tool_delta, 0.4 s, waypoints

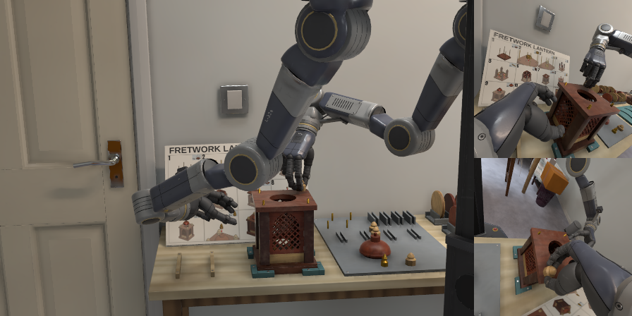R 158 393 1469, 0 100 0, -59 0 -80, 20, tips 15 28 124, 24 62 125, 7 64 126, -10 40 66, -21 39 59. L -26 437 1368, 86 49 14, 3 22 -98, 51, tips 15 -14 125, 24 -80 126, 6 -80 126, -10 -40 66, -21 -39 59. Base. Camera 581, -1 21 98, 100 3 0

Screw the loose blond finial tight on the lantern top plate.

R500499500500500568483t501514496i499492498m500491497r500500495l501501496 L500500500500500500501t500500500i500500500m500500500r500500500l500500500 B500500500
